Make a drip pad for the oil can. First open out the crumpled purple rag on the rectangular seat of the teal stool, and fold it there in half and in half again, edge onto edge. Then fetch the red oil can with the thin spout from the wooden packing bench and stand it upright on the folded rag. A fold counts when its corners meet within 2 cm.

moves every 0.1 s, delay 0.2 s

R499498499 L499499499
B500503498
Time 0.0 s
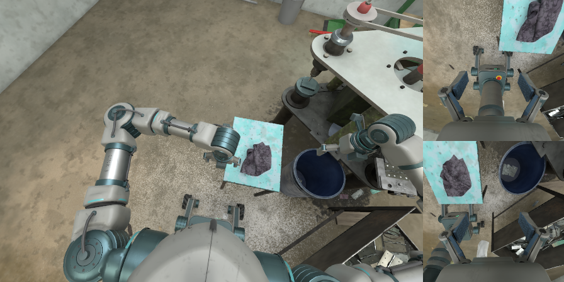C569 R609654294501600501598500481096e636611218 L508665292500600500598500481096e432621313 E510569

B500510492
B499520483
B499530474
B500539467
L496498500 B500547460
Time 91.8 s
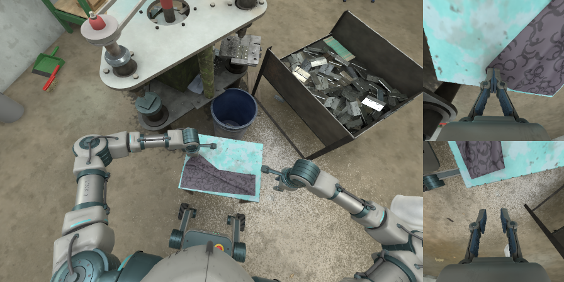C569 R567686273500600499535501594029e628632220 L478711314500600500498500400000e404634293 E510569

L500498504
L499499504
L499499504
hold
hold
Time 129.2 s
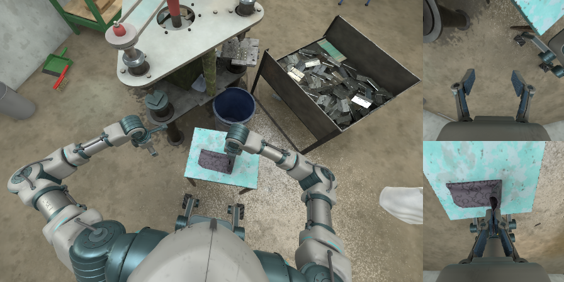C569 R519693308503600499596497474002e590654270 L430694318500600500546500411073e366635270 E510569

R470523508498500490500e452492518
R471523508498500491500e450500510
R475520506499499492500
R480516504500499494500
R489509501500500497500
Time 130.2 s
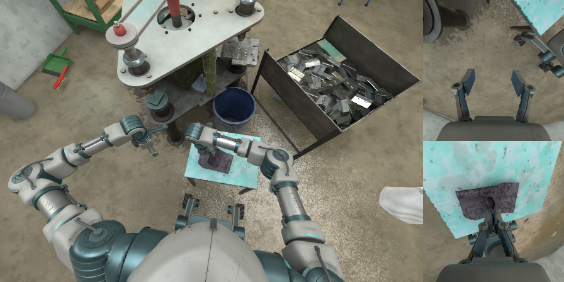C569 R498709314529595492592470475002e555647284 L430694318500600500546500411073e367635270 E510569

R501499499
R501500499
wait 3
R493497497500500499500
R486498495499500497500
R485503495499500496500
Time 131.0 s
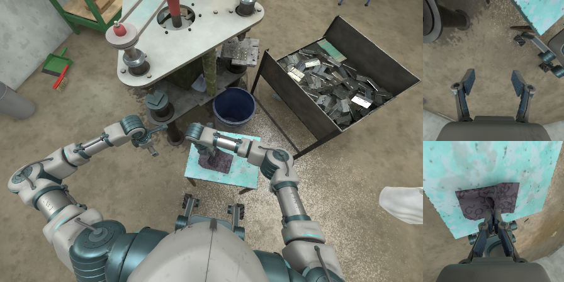C569 R499709314529595492592470475002e556648283 L430694318500600500546500411073e367635270 E510569

R487508498500500497500
R490511500500500498500
R492511500500500498500
R496506499
hold
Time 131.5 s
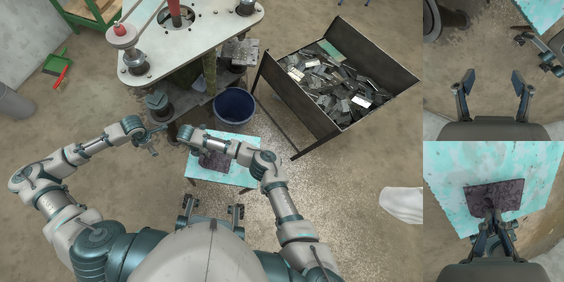C569 R491713313534594490590465475002e545649283 L430694318500600500546500411073e367635270 E510569

hold
hold
hold
R497505501500500499500
R494512502500500498500
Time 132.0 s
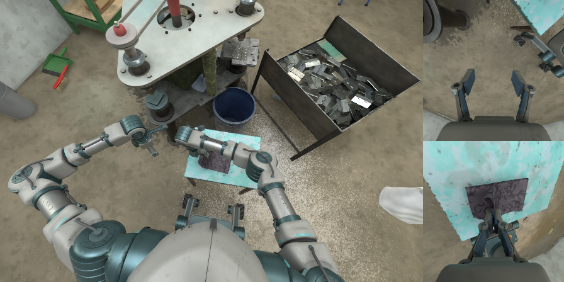C569 R490715313535593490590464475002e543649282 L430694318500600500546500411073e367635270 E510569

R492515501
R493515501500499499500
R495514501
R497512501501500499500
R498506500
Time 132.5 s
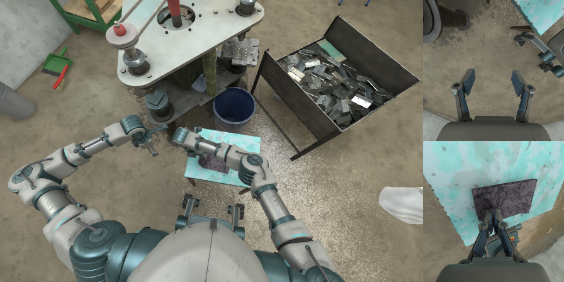C569 R487721314537592489589462476002e535651280 L430694318500600500546500411073e367635270 E510569

hold
hold
hold
hold
hold
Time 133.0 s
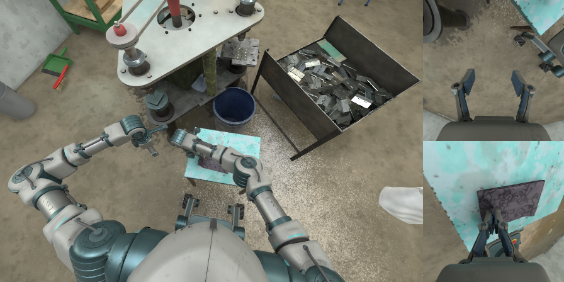C569 R486725314538592490589461475002e531652278 L431694318500600500546500411073e367635270 E510569

R502498498
hold
hold
hold
R498499499500500504516
R496500500501500508500
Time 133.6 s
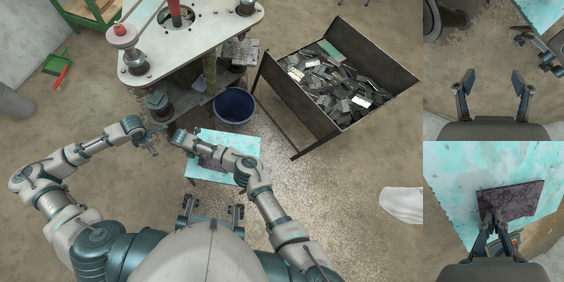C569 R486725314538592490589461475002e531652278 L431694318500600500546500411073e367635270 E510569

R491501501503500511500
R487499502504500514500e514501503
R487488502504500515500
R490477502503500514500
R493472501502500511500
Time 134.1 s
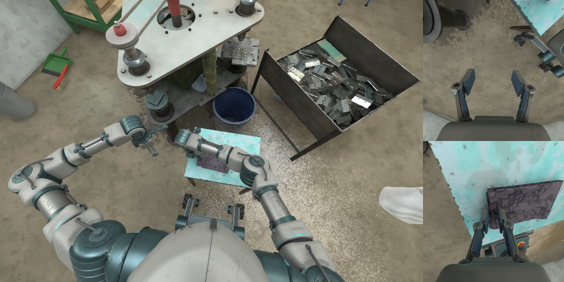C569 R481725315520598494594479474018e538653279 L431694318500600500546500411073e367635270 E510569

R495473500502500508500
R498483500
hold
R501498499
hold
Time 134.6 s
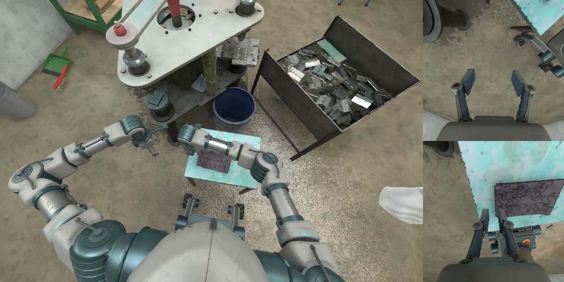C569 R478714317506600498596494474018e547651282 L430694319500600500546500411073e367635270 E510569

R501498498501500500504
R501500493506499499500
R502502487511499498509
R502502482515498498500
R502502481517498497505e508503499
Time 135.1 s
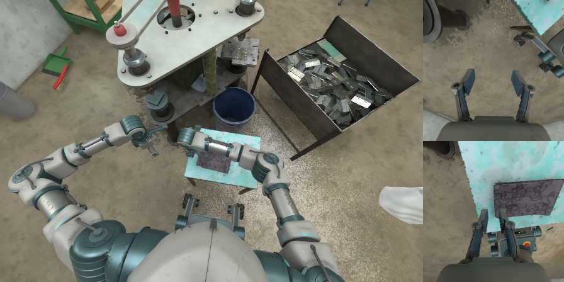C569 R479714315507600504596494474025e549652281 L430694318500600500546500411073e367635270 E510569

R502502480517498497500
R503502481517497497505
R503502481517497497500
R502502481517498497504
R502505482517498497500
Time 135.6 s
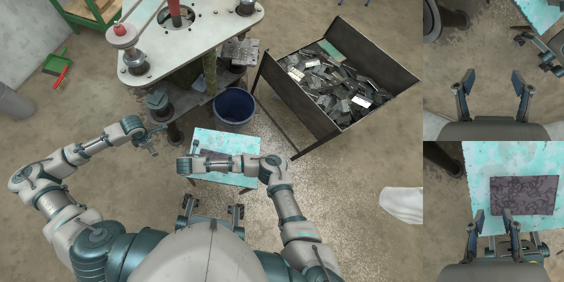C569 R479716305511593536597498476038e553654280 L430694318500600500546500411073e367635270 E510569

R502508485517498497504e490506496
R503510487517498497500
R502511488517497497503
R502511489515498497500
R502509491512498498500
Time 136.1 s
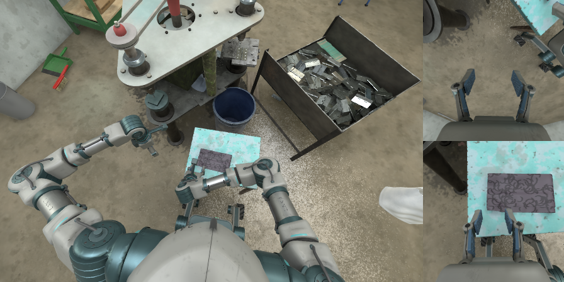C569 R480720296514576564598500479049e550658278 L430694318500600500546500411073e367635270 E510569

R502505495507499499500
hold
hold
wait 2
R500499499
hold
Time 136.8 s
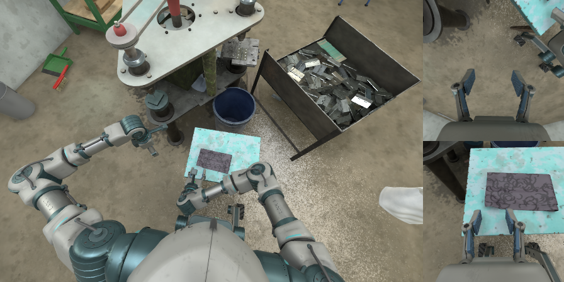C569 R481724294515566574598500481050e546662275 L430694319500600500546500411073e367635270 E510569

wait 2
R500498500 L501497499
R500494500e504503494 L501493499e501499500
R500489500501500500500e508505487 L501488500e502496499
R501485499e509502483 L500484500e503491498
R501482499e508497483 L500481499501500500500e503488497
R501478499e507493483 L501477499e503485497
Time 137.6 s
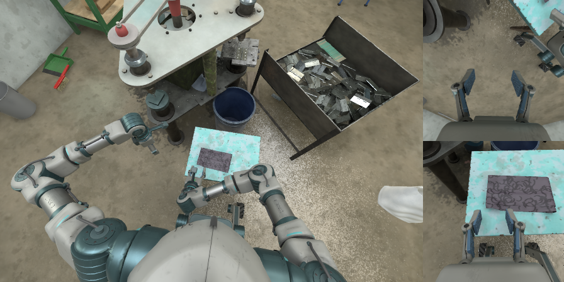C569 R481724297515565574598500481050e548666275 L431693321500600500546500411073e368636272 E510569

R501475499e507491483 L501474499e503483498
R500473499e506490483 L501472499e503482499
R500476499501499500500e504488485 L501476499e503483499
R500477499e502486487 L501477499e503483499
R501478499e502486488 L500477499e503482498
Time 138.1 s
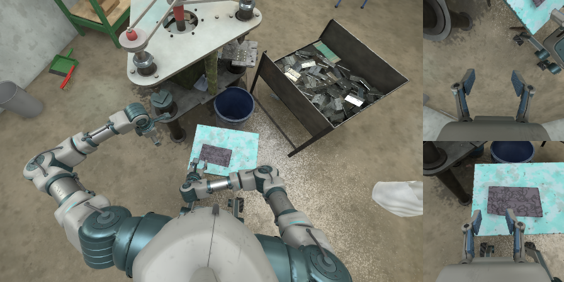C569 R483723307515565575598500480050e554674276 L433692332500600501546501411073e371639281 E510569

R500479499500500500500e501485488 L500479499e503482498
R500479499e500485488 L501480499e503482499
R500478498e500484489 L501477499e503482499
R500479498e500484489 L501478499e503482499
R500478499e500484489 L500478499e503482499
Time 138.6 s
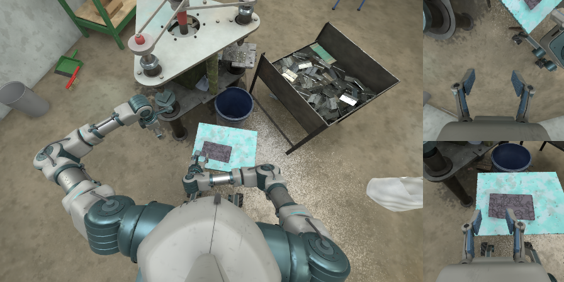C569 R485724316515565575598500481050e557679278 L435693341500600501546501411073e374641289 E510569

R501479499e500484490 L500479499e502482499
R501478498e500485490 L501477499e502482499
R500478499e500485490 L501478498e502482499
R500479499e499485490 L501479498e502482499
R500481498e499484490 L500480499e503483499
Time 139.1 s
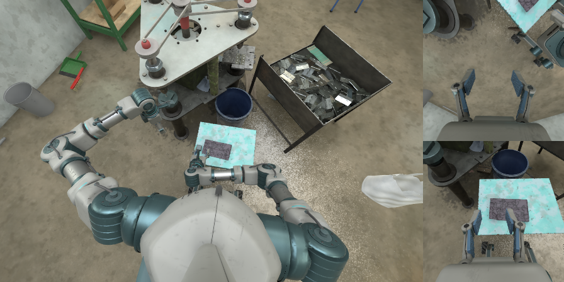C569 R486724323515565575598500481050e558681279 L436693348500600501546501411073e376642295 E510569

R500479499e499484490 L501479499e503482499
R500478498e499484490 L501478499e502481500
R501479498499500501500e499485490 L500479499e502482500
R500480499e499485490 L500479499e502483500
R500480499e498485490 L501479499e502482500
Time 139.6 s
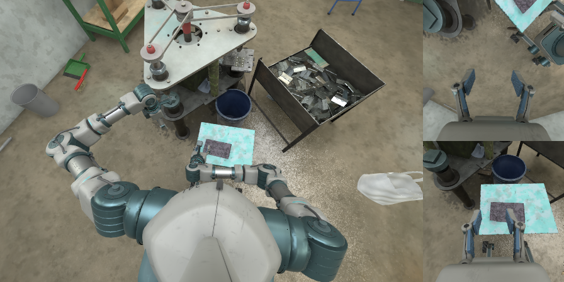C569 R487725328515565575598500481050e559684279 L437694353500600501546501411073e378643299 E510569

R500478498e497485490 L501478499500500501500e502482500
R500478498e497485489 L501478499e502482500
R500479498e497485488 L501479499500500500500e502482499
R500479499e497486487 L501479498e502482499
R500478498500499500500e496487485 L501478498e502482499
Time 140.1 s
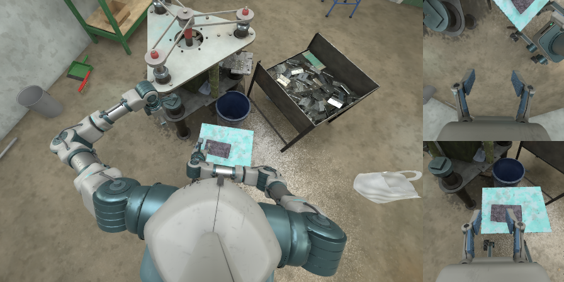C568 R488725332515565574598500481050e559687277 L438694356500600501546501411073e379644302 E510569

R500480498e495487484 L500480499e502482499
R501483499e494486484 L500483499e502483499
R500488499e494491485 L501488499e502488499
R500492498e493498485 L501492499e502495500
R500496498e494503488
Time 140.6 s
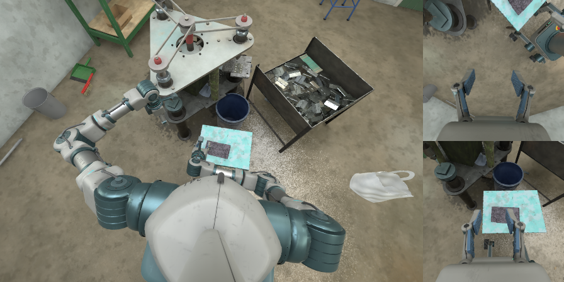C568 R488727334514566574598500481050e558691271 L438696359500600501546501411073e380646304 E510569

Re496503495 L501497499500500500500
hold
hold
hold
E502496
E514476
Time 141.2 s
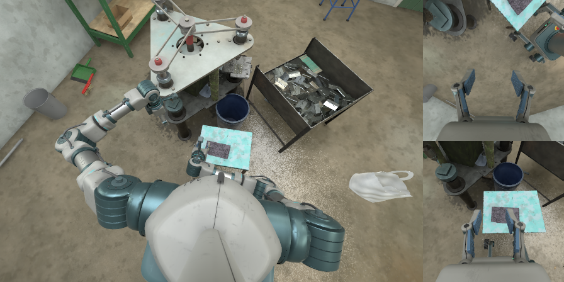C568 R488727334515565574598500481050e556693266 L438696359500600500546500411073e381646304 E510569

E532445
E550414
E560396
E559398
E547420
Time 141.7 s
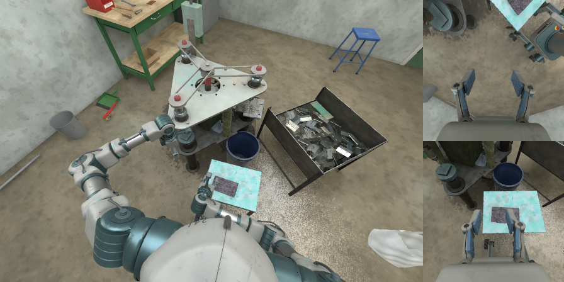C555 R502731330525565571595500467050e560696253 L456700362500600500533500406073e391650315 E518555

hold
hold
hold
hold
hold
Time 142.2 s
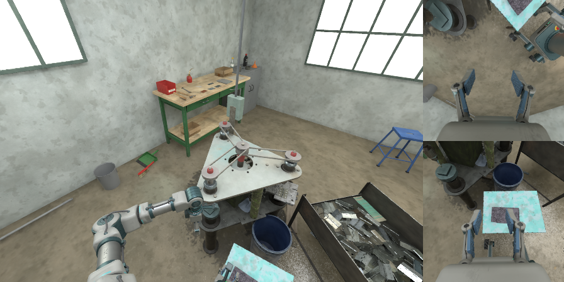C535 R521737324538565565586500450050e563703237 L482707364500600500514500401073e409656331 E529536

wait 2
R500492499494498502497 L497487496500494500500
R499485499489496504500 L493476493500487500500
R499480498486495506497 L491469492500483500500
R499479498484495506495 L490467492500482500500
R499478499483495506500 L491466491499482500500
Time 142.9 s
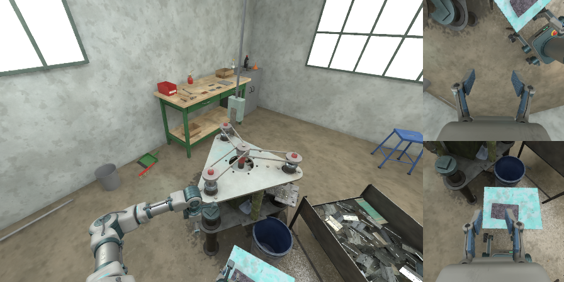C535 R521734324533573559588498453045e563702238 L480700362500600501527501404073e408654331 E530535

R499478499483495506496 L491467491499482500500
R500478499483495506500e496489521 L490467492499482501500
R500478498483495506500 L490466492499482501500
R500478498483495506500 L491466491500481500500e492479500
R499478498483495506494 L491466491500481500500e490478499
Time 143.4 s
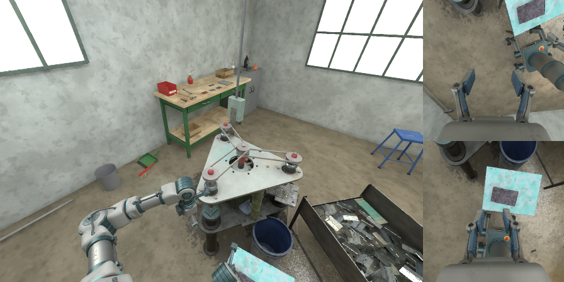C535 R520723323518592536593496464038e563699246 L475683358500600500557500418073e403647330 E530535

R499478499484495506500e497483525 L490466491499482500500e493483499
R500479499484495506500e516472533 L490467491499483500500e494484498
R502481499486496506500e525468534 L493471492499485500500e495486499
R503484498488497504500e520472527 L495477494499487500500e496488499
R502491498e509484515 L497487496e498493499
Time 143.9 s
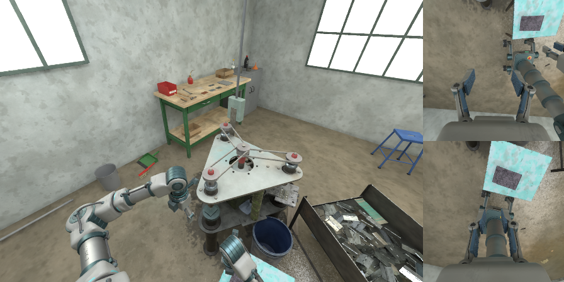C535 R520712323504600508597499475032e564690259 L469666354500600500581500442073e399638329 E530535

R501496498498500501500e502494505 L498494497500498501500
R500499498 L500498498
hold
hold
hold
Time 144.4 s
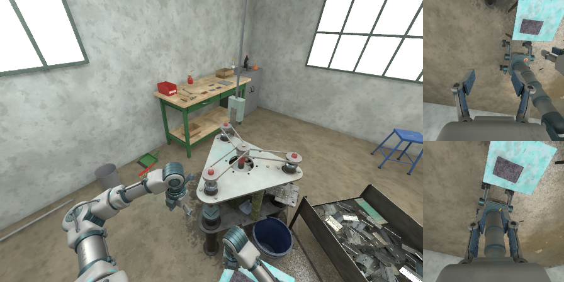C535 R520709323500600500597500477032e569683266 L468662353500600500586500449073e398634329 E530535

hold
L501498498
hold
L501498498
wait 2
B500502500
B499508500
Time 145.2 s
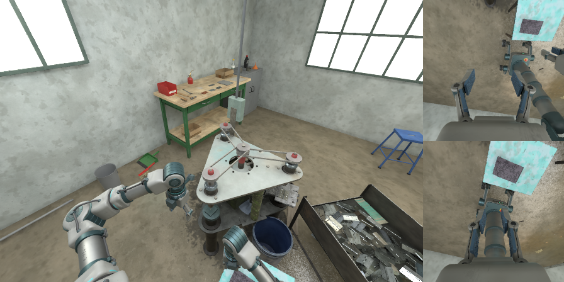C535 R520709323500600500597500477032e569683265 L468662353499600500586500449073e398634329 E530535

B498516500
B496524500
B495533500
B494541500
B494547500
